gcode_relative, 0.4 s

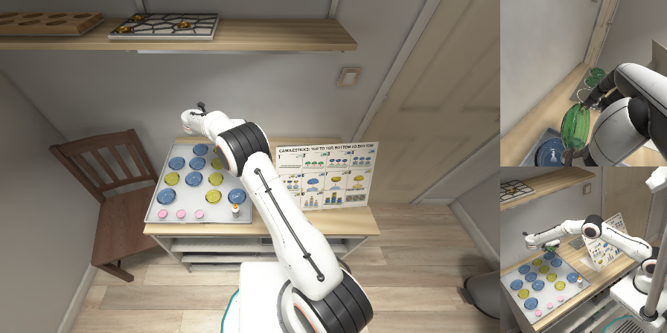R 771 199 141, 37 -19 -91, 7 -97 23, 58, tips 22 13 177, 21 119 178, 9 64 89, -14 61 79, -31 59 72. Base. Head 0 50. Camera 19 158 828, 64 0 -77, 0 -100 0

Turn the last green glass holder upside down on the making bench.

G91 G1 X-7.5 Y-41.5 Z-9.2 A1.4 B-7.9 C-13.4 S42.1
